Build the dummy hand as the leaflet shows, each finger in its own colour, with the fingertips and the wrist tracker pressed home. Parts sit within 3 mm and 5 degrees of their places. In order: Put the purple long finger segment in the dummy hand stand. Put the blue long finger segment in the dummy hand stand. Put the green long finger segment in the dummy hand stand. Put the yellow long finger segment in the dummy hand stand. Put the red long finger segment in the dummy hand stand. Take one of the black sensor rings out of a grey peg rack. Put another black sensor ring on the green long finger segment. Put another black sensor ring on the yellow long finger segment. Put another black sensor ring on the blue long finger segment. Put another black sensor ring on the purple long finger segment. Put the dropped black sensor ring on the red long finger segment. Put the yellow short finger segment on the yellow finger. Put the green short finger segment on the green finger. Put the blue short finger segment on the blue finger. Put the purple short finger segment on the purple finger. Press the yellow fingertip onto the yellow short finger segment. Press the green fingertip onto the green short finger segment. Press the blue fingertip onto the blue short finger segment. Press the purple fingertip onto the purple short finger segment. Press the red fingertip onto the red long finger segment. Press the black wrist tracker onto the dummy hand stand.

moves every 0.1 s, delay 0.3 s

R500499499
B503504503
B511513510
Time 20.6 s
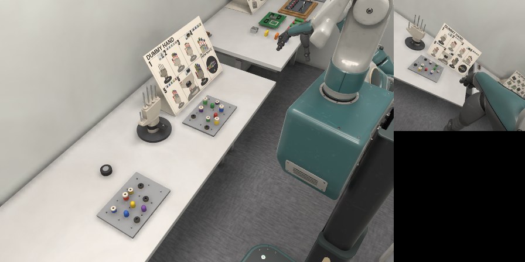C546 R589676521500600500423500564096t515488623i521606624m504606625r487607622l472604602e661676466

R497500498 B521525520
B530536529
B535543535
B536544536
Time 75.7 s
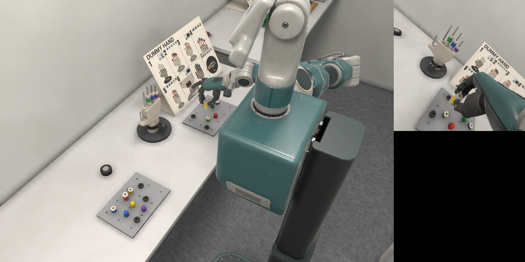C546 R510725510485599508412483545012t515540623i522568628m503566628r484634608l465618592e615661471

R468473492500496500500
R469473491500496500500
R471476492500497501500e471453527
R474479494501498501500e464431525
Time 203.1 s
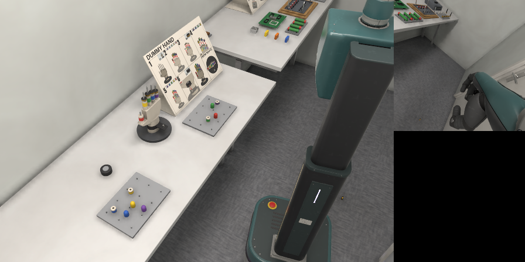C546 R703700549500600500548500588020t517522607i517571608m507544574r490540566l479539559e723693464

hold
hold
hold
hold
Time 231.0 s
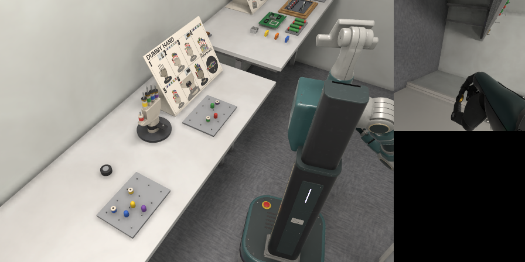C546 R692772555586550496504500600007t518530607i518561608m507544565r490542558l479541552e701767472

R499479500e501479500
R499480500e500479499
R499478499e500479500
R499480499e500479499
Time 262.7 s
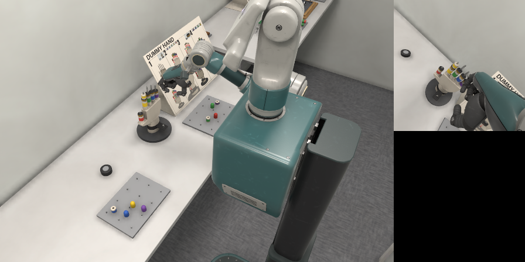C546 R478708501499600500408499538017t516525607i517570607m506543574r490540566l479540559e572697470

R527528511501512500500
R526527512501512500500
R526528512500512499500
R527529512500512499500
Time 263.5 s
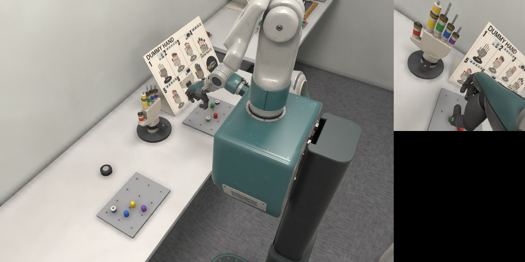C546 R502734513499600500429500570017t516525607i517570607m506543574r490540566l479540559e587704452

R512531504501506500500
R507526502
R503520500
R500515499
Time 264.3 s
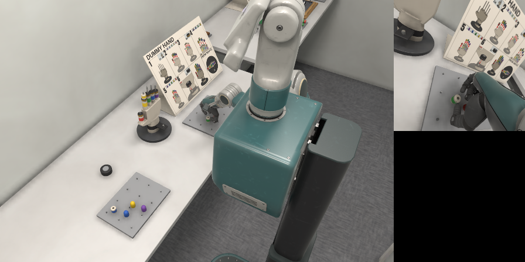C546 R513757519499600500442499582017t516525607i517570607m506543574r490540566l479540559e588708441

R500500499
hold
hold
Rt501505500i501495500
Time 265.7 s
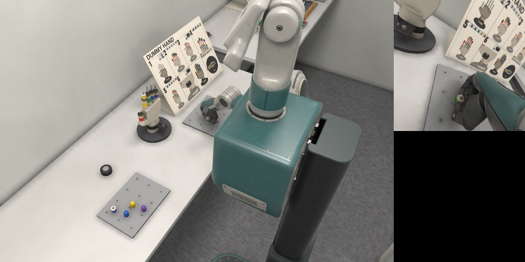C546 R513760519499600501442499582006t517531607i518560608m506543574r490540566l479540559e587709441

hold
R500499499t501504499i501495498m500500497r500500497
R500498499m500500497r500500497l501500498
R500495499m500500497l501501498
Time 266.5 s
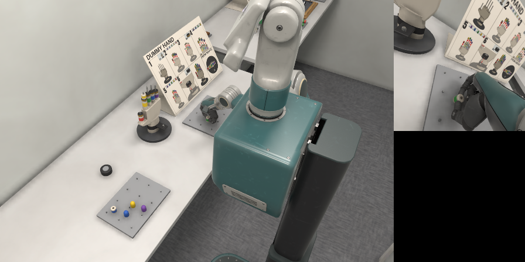C546 R513759519499600501442499582004t518532607i518560608m506543569r490540561l479540555e587709441

R495470498500499500500
R490466497500497500500
R483465495500496500500m500501498r499501499l500501499
R477466494500495500500
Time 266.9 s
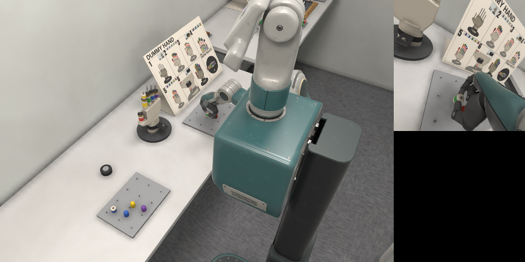C546 R512750519499600501442499582004t518532606i518560608m506543565r490541557l479540552e588708443

R473467493500493500500
R472468493500493501500m500501499r500502499
R473469493500493501500
R474470493500493501500
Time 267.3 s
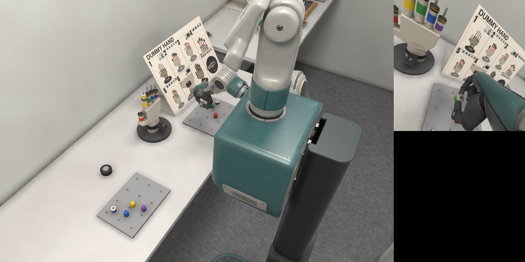C546 R505736517499600501437499578005t518532606i518560608m507544563r490542556l478541551e586706449

R474470494500493501500
R474469493500493501500
R474467492501493500500
R474467491501493500500
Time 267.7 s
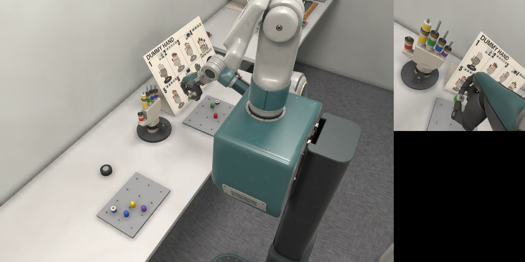C546 R494724515498600501430498571005t518532606i518560608m507545562r490543556l478541551e580704458

R473468492500493501500
R473469494500493501500
R472470495500493501500
R471472493500494501500
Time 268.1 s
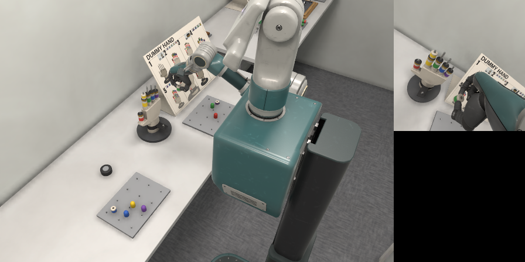C546 R483711512498600502423497564005t518532606i518560608m507545562r490543556l478541551e571700467

R469476491500495501500
R466481491500496501500
R467487491
R470493492
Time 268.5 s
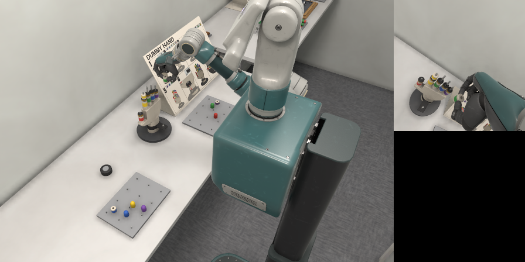C546 R471698510496600501417496556005t518532606i518560608m507545562r490543556l478541551e558696475

R477500493
R486506495
R493509497
R498509498
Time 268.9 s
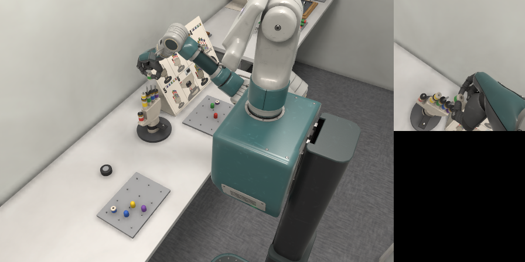C546 R455693506496600501415496553005t518532606i518560608m507545562r490543556l478541551e545693477

R500507499t499503499i501494497
R501506498
R501505498
R500504498
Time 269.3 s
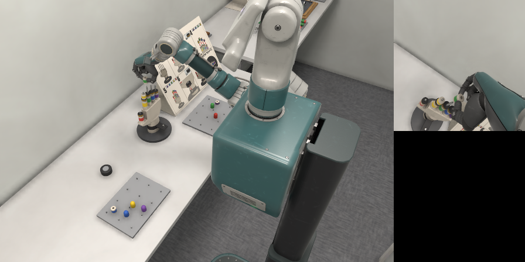C546 R453696506496600501415496553005t518532606i518560608m507545562r490543556l478541551e542694476

R500502499
hold
R501500499
hold
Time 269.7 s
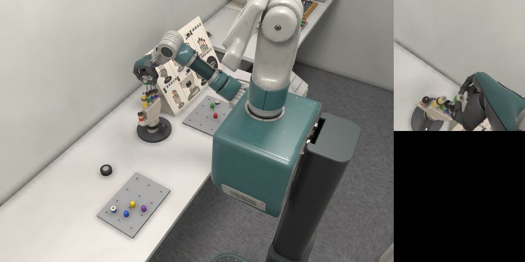C546 R453699506496600501415496553005t518532607i518560608m507545562r490543556l478541551e543695475

hold
R501500498501499500500
R501501498501499499500
R501502498501500499500
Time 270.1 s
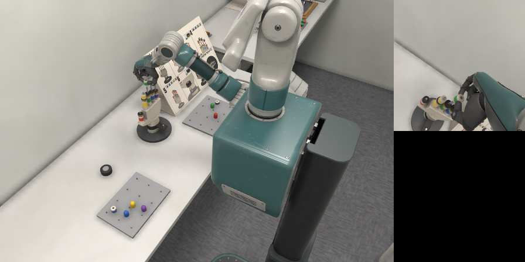C546 R453699506496600501415496553005t518532607i518560608m507545562r490543556l478541551e544695475

R500502499501500499500
R500502498
hold
R501501498
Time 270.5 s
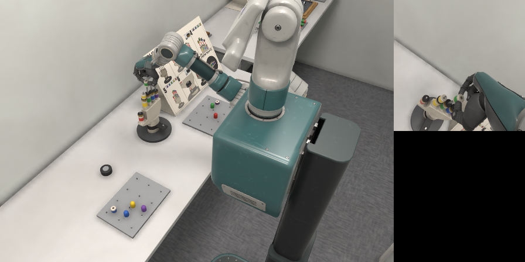C546 R453700506496600502415496552005t518532607i518560608m507545562r490543556l478541551e544695475

hold
R500501499
R500501499
R500502498
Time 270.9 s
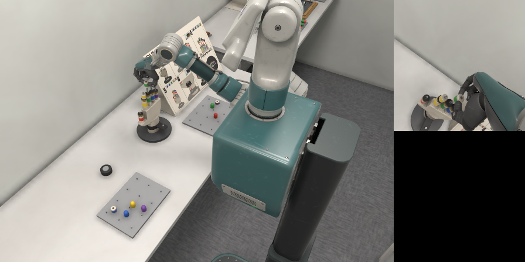C546 R453701506497600502415496552005t518532607i518560608m507545562r490543556l478541551e544695475

R500502498
R500502498
R500503498
R500503499
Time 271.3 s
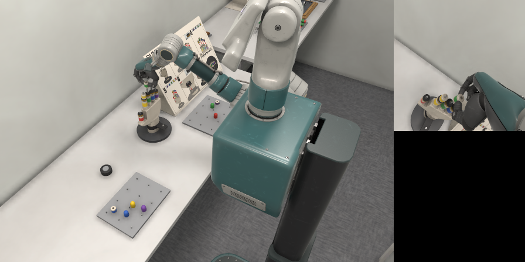C546 R453702506497600502415496552005t518532607i518560608m507545562r490543556l478541551e544696475

R501503499
R501503499
R500503499
R500503498
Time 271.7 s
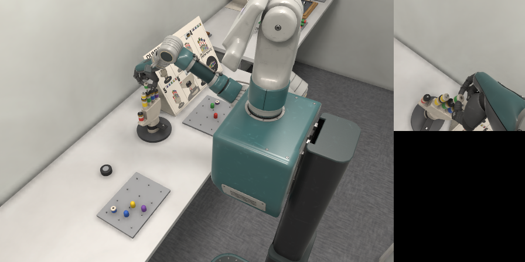C546 R453703506497600502415496552005t517532607i518560608m507545562r490543556l478541551e545696474

R500504498
R501503498
R501503499
R501503499
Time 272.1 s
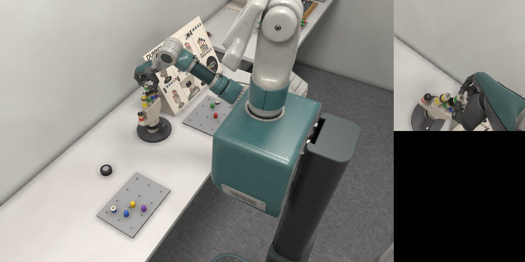C546 R453705506497600502415496552005t517532607i518560608m507545562r490543556l478541551e545697474

R501504499
R500503498
R500502498
hold
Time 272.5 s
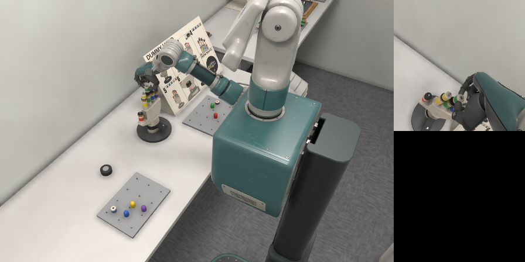C546 R453707506497600503415496552005t517532607i518560608m507545562r490543556l478541551e546697473

hold
hold
Rt500502499i500497498
Rt499500500i500499500
Rt500499500i500501500
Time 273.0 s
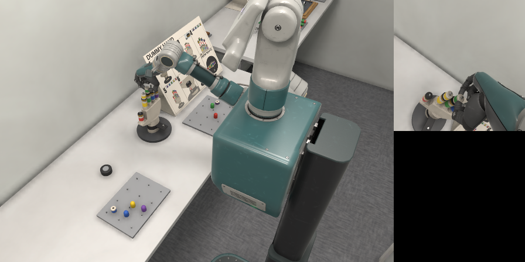C546 R453708506497600502415496552005t517532607i518560608m507545562r490543556l478541551e546698473

Rt500498500i500502500
Rt500497500i500502499
Rt500496501i500503500
Rt500493501i499508500m500499504r500498504l500500502
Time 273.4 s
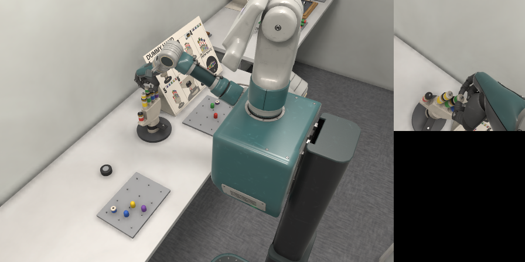C546 R453708506497600502415496552006t517532607i518561608m507545562r490543556l478541551e546698473

Rt500495500i499507500m500498507r500499503l500499503
Rt500497499m500499508r500498507l501498506
Rt500500499m499499507r500500504
Rm499500505r500500504l500500503
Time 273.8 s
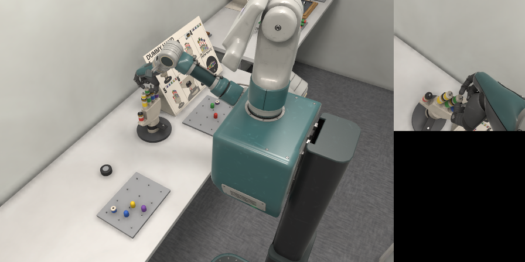C546 R453708506497600502415496552013t517527608i518565608m507545563r490543556l478541551e546698473

Rr500500502l500500502
Rr500500502l500500502
Rm500500501
Rr500499501
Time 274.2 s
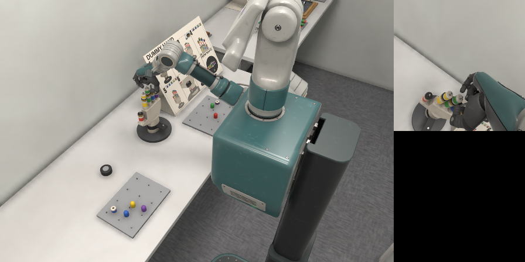C546 R453708506497600503415496552017t517524607i517570608m506543572r490541562l479539557e546698473

R500498498r500499501
R500495498
R500489498r500499501
R501483499
R500479495500501500500
R498478486500502500500
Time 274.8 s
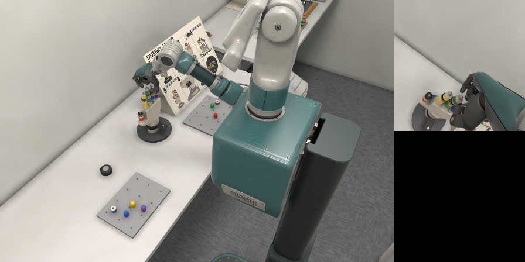C546 R453707506497600503415496552017t517524607i517570608m506543574r490541565l479539559e546697473

R496485474499504499500
R494495466499505499500
R493504462499506499500
R493509460499506499500
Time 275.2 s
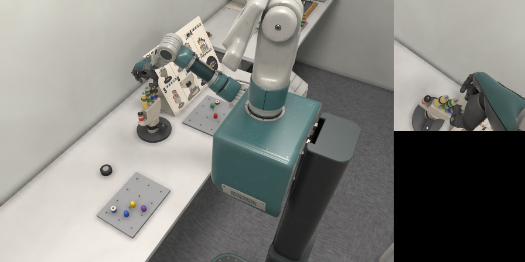C546 R453699503497600502416496553017t517524607i517570608m506543574r490540566l479539559e543695475

R493512461499506499500
R493515462499505499500
R492517463499504499500
R491519464500504500500
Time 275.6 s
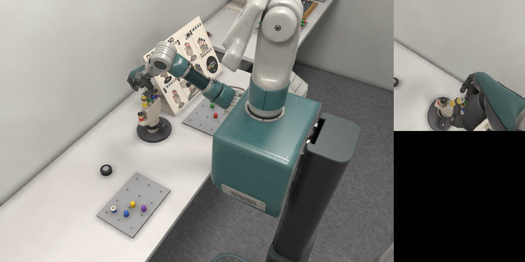C546 R450700488498600501420498560017t517524607i517570608m506543574r490540566l479539559e538699470

R490520464500504500500
R490520463500504500500
R491520464500505500500
R492520465500505500500
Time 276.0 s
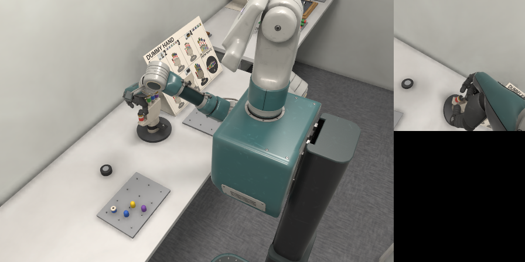C546 R447706475499600500424500565017t517524607i517570608m506543574r490540566l479539559e534704461

R492520465500504500500
R492521465500504500500
R492520465500504500500e493503489
R491520466500504500500
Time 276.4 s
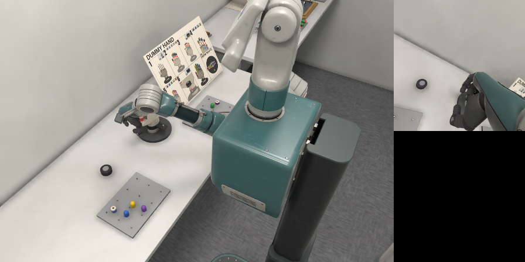C546 R442716458499600500430499571017t517524607i517570608m506543574r490540566l479539559e531709452

R491520467500504500500e491503485
R491520465500504500500
R491520465500504500500
R490521465500504500500
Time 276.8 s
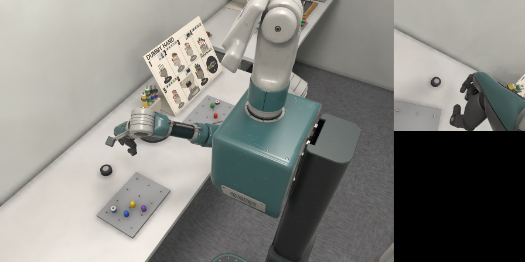C546 R439725444499600500434499575017t517524607i517570608m506543574r490540566l479539559e529712445

R490520466500504500500
R490519466500504500500
R491519465500504500500e488498482
R491521465500504500500e484494491
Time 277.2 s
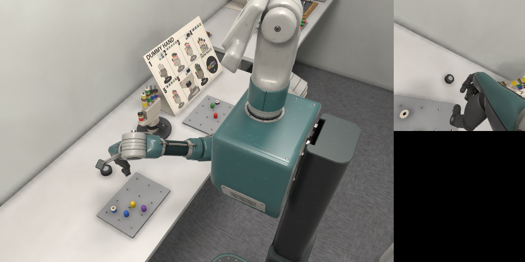C546 R435734429500600500439500579017t517524607i517570608m506543574r490540566l479539559e525713435

R491524469501504500500e482492498
R493528475500503500500e484493502
R496528483500502501500e488494505
R499526491e492495507
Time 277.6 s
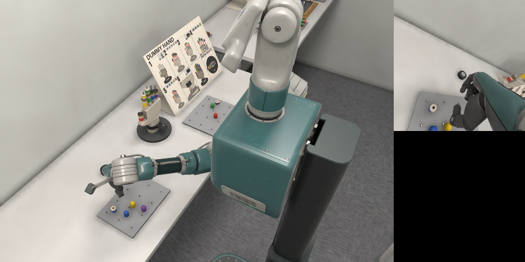C546 R431742414500600500444500583017t517524607i517570608m506543574r490540566l479539559e520713427

R501521497e495496507
R501516499499500500500e496497506
R501511499
R500508499e496497505
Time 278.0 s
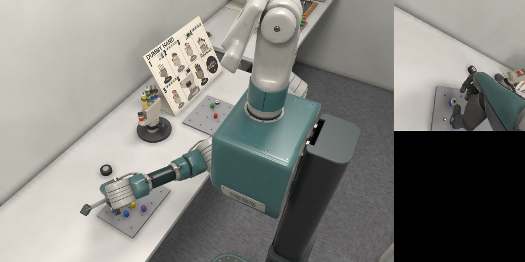C546 R428754407499600501447498585017t517524607i517570608m506543574r490540566l479539559e514710428

R500505500
hold
hold
R501500499
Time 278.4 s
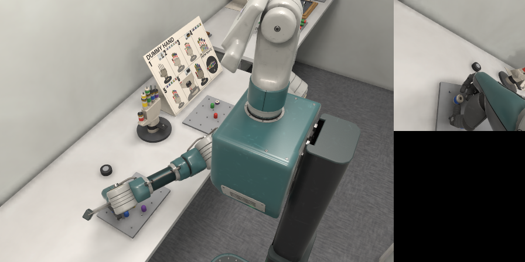C546 R429760407499600500447499585017t517524607i517570608m506543574r490540566l479539559e513709430

R501500499
hold
Rt500503500i500497500
Rt500505500i500495500
hold
Ri501495500
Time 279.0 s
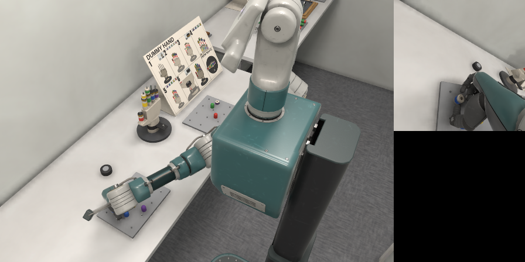C546 R428760407499600500447499585017t517524607i517570608m506543574r490540566l479539559e513709431

Ri501495500
Rt500501500i501495500
Rt500502500i500495500
Rt500503500i500495500
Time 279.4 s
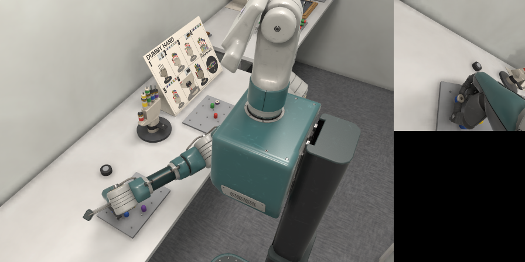C546 R428760407499600500447499585009t517529607i518564608m506543574r490540566l479539559e513709431

Rt500502500i500499500
Rt501501498i501498498m500500499r500500499
Rt501504497i501495496m500500497r500500497l500500497
Ri501495497l501500497
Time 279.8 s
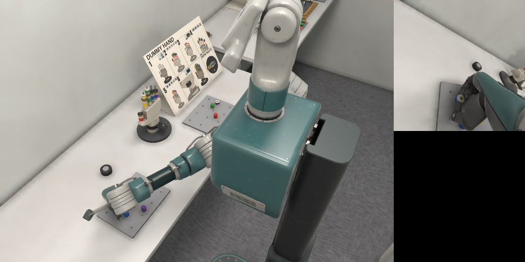C546 R428760407499600500447499585005t517531607i518560609m506543574r490540566l479539559e513709431

Rt500504499i501495498m500500497r500500497
Rm500500497r500500497l501501498
Rm500500497l500500498
R501498499m500500497r500500497l500500498
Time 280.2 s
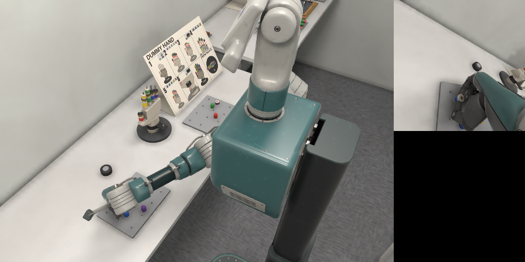C546 R428760407499600500447499585004t518532606i518560608m506543571r490540563l479539557e513709431

R501496499m500500497r500500497l500500498
R501492500
R501487500m501500497r500501498l500501498
R501480500
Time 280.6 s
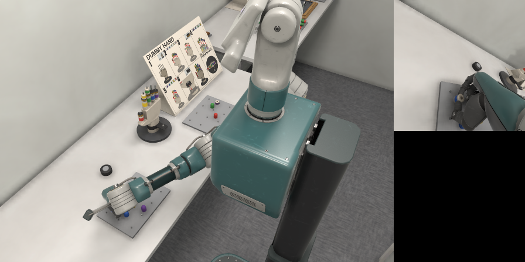C546 R429760407499600500447499585004t518532606i519560608m506543568r490540560l479540554e513709431

R501474501
R503470507500499500500m500501498r500501499l500501499e497495513
R506469516500498500500
R510472524500496500500
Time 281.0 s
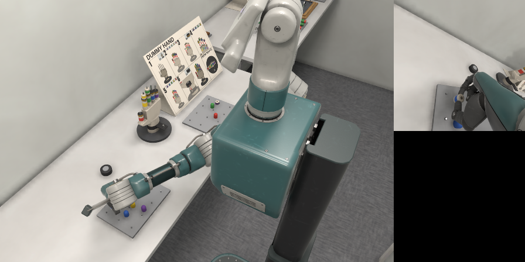C546 R429753407499600500447499585004t518532606i519560608m507543564r490540558l479541552e513708432

R514477530500496499500m500501500r499501499
R514479533500495499500
R513479534500495500500e515492533
R513479533501495500500
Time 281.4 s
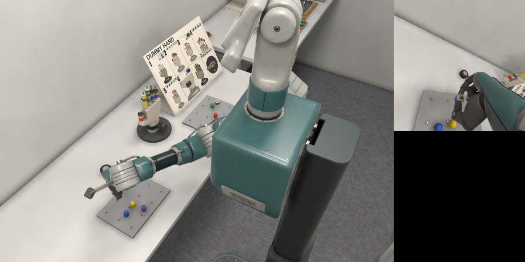C546 R432741415499600500443499582005t518532606i519560608m507544563r490541557l478542551e514707440

R513480533501495500500
R514481533500495500500
R515481533500495500500
R515481534500495500500e520486530
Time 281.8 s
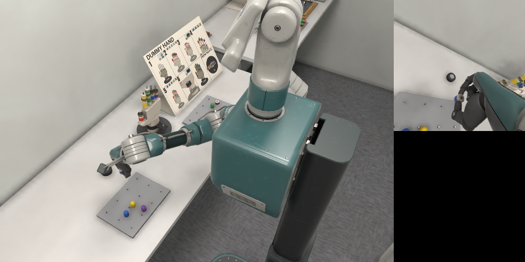C546 R437733428499600500438499578005t518532606i519560608m507545563r490542556l478542551e521704453

R514480534500495499500
R514480534500495499500
R515480533500495500500
R516481533500495500500
